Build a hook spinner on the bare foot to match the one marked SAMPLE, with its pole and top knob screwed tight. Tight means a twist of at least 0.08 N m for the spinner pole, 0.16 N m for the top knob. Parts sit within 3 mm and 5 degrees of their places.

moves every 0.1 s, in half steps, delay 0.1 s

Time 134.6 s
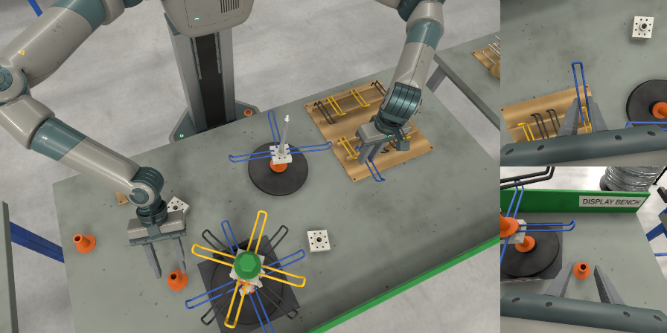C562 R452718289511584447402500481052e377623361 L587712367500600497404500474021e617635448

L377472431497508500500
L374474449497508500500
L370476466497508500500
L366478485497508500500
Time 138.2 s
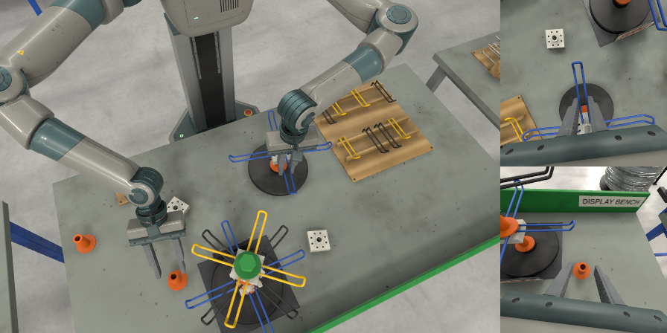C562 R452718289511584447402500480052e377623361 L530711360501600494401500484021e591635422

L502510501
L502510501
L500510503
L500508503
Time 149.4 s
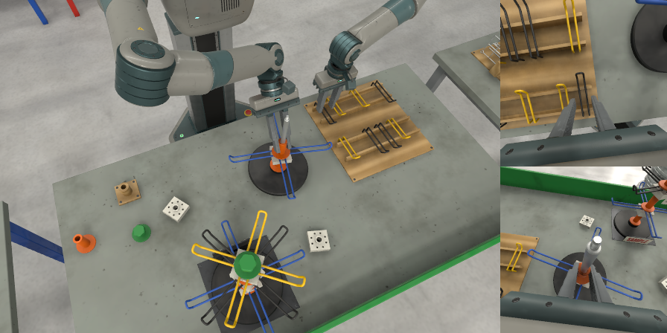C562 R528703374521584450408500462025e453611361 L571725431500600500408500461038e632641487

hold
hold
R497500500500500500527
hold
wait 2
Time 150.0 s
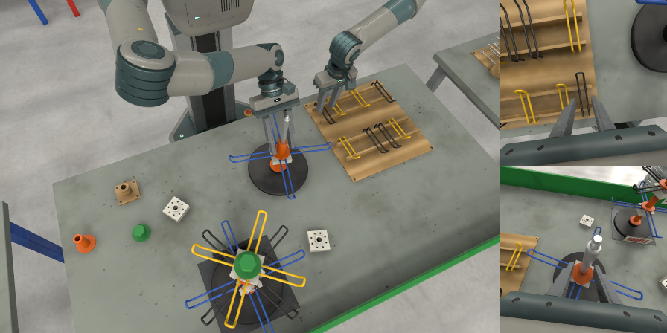C562 R528703374521584450408500462052e453611360 L571726431500600500408500461038e632641487

R497492505e503490502
R495482511
R493462517
R489436522500502500500
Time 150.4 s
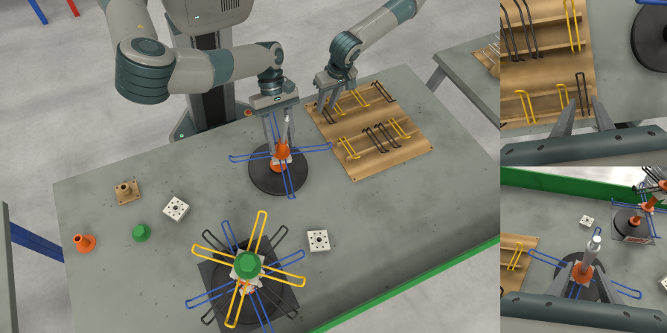C562 R528701375521584450408500462052e453608361 L571726431500600500408500461038e632641487

R492412511502504501500
R498394496504506501500
R509396470504510501500
R522408445506510502500
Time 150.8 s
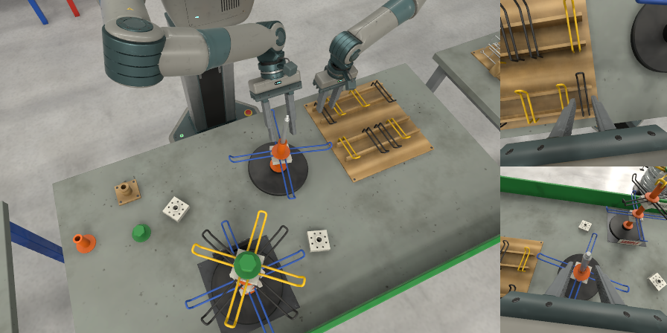C562 R527684375519585451406500465052e450597363 L571725431500600500408500461038e632641487

R533432420506512502504
R543458398506512502500
R548486385506512502500
R549510380506510502500
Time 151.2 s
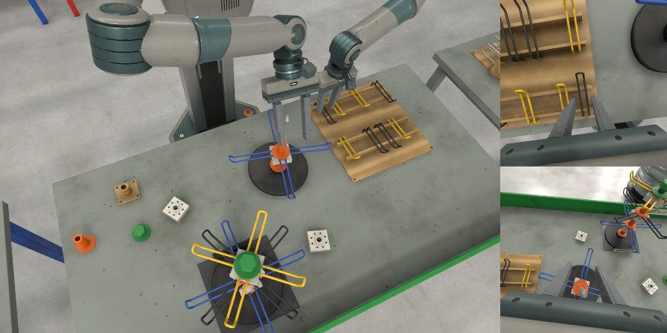C562 R535676359514587453404500472056e448595363 L571725431500600500408500461038e632641487

R547530383506510502507
R544550391504510501500
R540570403504512501505
R536588412506512499500
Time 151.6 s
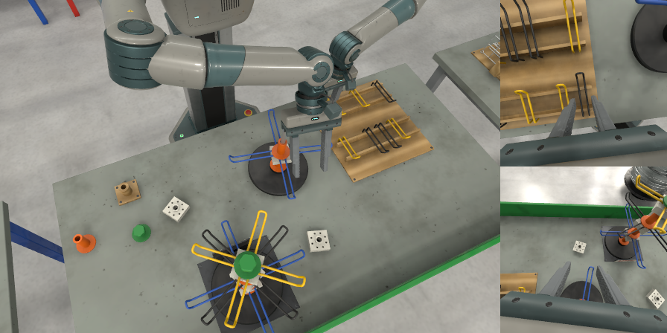C562 R543683339509590457402499478068e454604362 L571725431500600500408500461038e632641487

R532606422506512499505
R528620427504510498500
R526628433503510500505
R525630437503510500500
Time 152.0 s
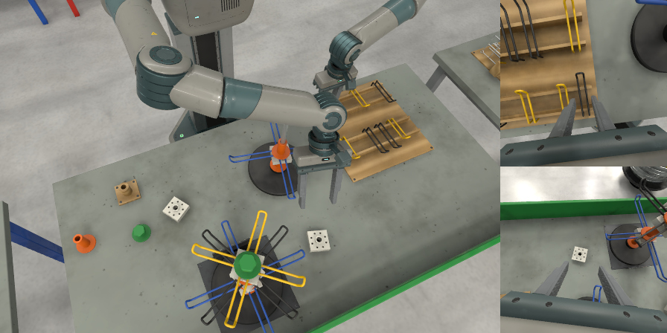C562 R549703326506592460401500485078e463620363 L571725431500600500408500461038e632641487

R524624443503510500504
R521610451503508500500
R515586462503506500500
R511560474501504498500
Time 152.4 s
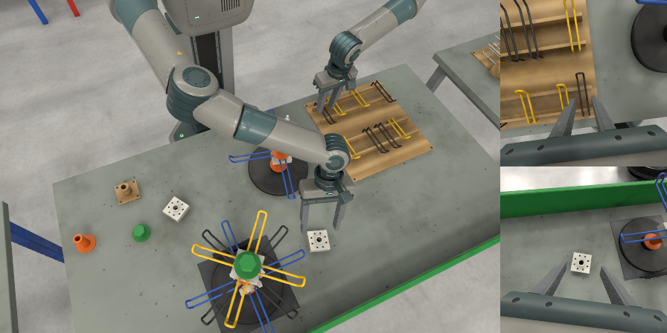C562 R553722316503593463400500491082e473636369 L571726431500600500408500461038e632641487

R505534486
R502516494498502499500
hold
hold
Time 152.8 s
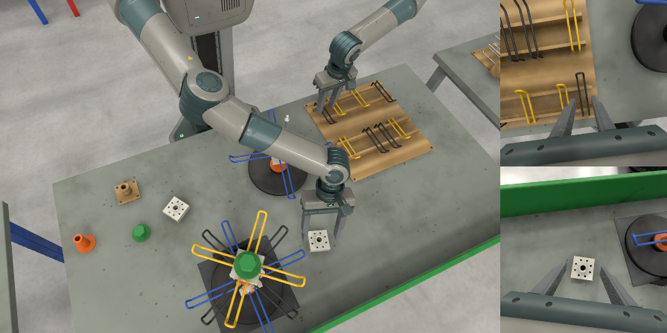C562 R554727314503593463400500492082e477640372 L571725431500600500408500461038e632641486

hold
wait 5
R495496504
hold
hold
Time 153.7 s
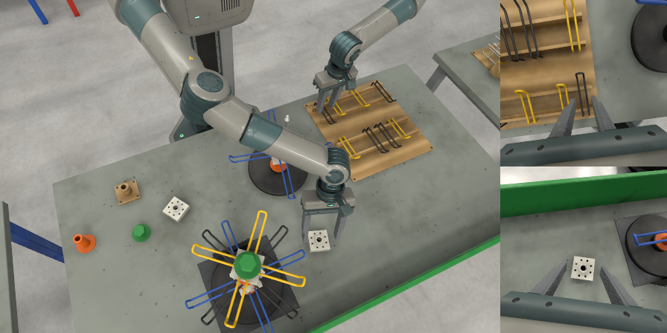C562 R554727314503593463400500492082e476640371 L571726431500600500408500461038e632641487

hold
hold
R497506500
R497516500
R497530498
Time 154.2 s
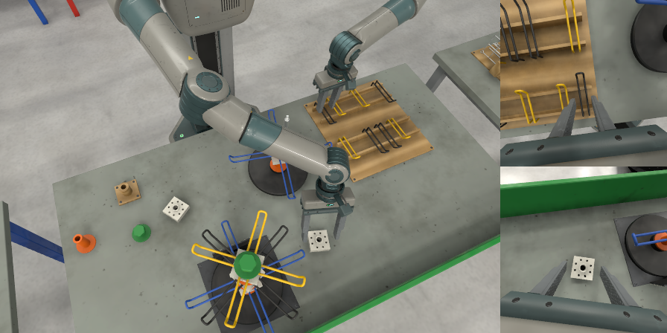C562 R554728314503593463400500492082e477641372 L571725431500600500408500461038e632641487

R496538495
R496534495
R497524498
R497510500
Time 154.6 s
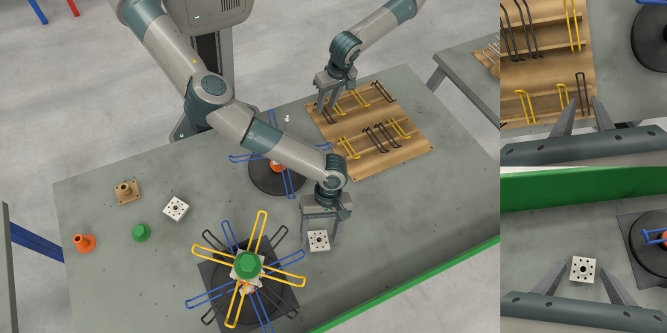C562 R554734313503593463400500492082e479646374 L571726431500600500408500461038e632641487

hold
hold
R496498502
R496498502500500500460
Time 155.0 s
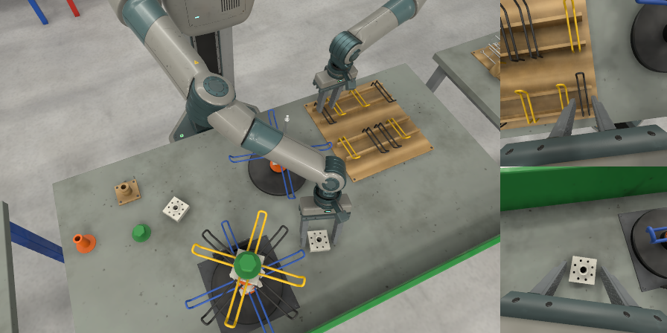C562 R554735313503593463400500492082e479646374 L571725431500600500408500461038e632641487

R496498502500500500460
R496498502500500500460
R496496502500500500460
R496496502500500500490
R496496502500500500490
R496496502498500499490
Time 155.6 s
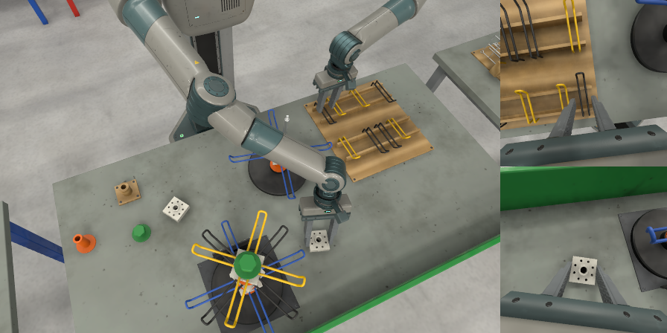C562 R554735313503593463400500492057e479646375 L571726431500600500408500461038e632641487

hold
hold
hold
hold
R498498503
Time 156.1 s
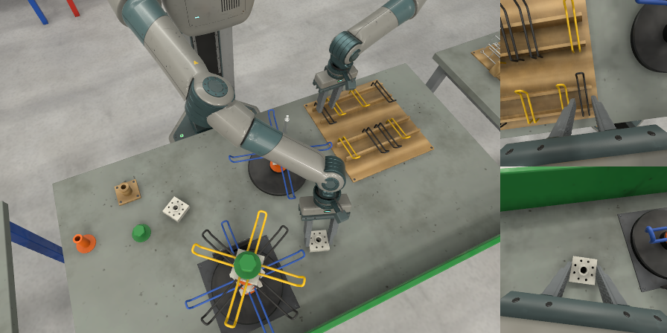C562 R554735313503593462400500492057e478646374 L571725431500600500408500461038e632641487

hold
hold
hold
R496486502
R495470504
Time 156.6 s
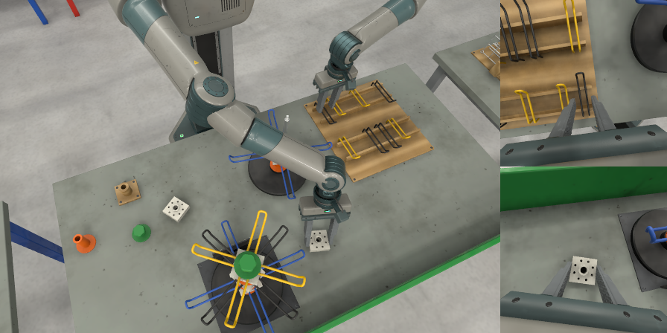C562 R554735313503593462400500492057e479646374 L571726431500600500408500461038e632641487

R492440511
R487414525500498500500
R480390542
R474376557502496501500
